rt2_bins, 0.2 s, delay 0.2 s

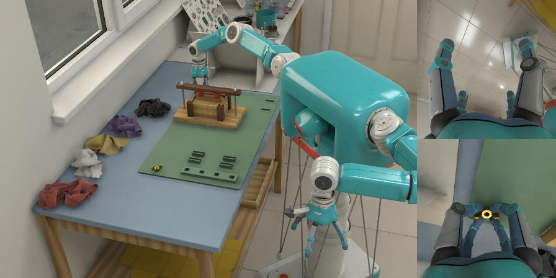R 152 -836 22, 0 -1 -100, 95 32 -1, 23, tips 0 -18 123, 17 0 122, 0 18 122, -17 0 122. L 384 397 216, 0 0 -100, 51 -86 0, 126, tips 0 73 123, 73 0 123, 0 -73 123, -73 0 123. Base. Camera 1036 1161 1224, -34 -75 -57, -89 45 -6

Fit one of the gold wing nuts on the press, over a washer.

0 128 128 128 128 128 128 205 128 126 129 131 128 129 128 131 129 125 128 129 128 128 128 128 128 128 0 128 128 128 128 128 128 128 128 128 128 128 128 128 128 128
